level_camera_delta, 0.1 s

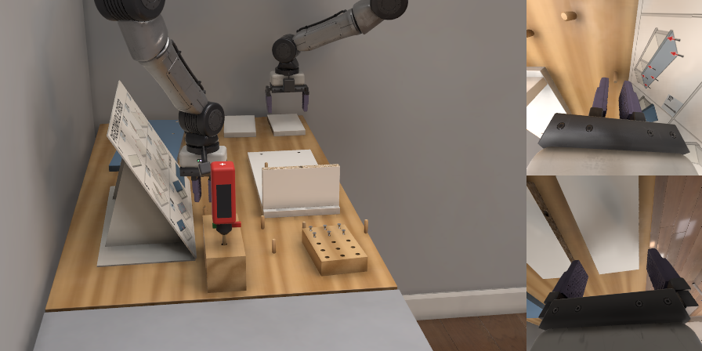R 63 627 2209, 0 100 0, 99 0 11, 94. L -134 637 1560, 0 100 0, -100 0 7, 20. Base. Camera 1477, 0 36 93, 100 1 0

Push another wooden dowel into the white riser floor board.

R500500500 L500503500 B500500500
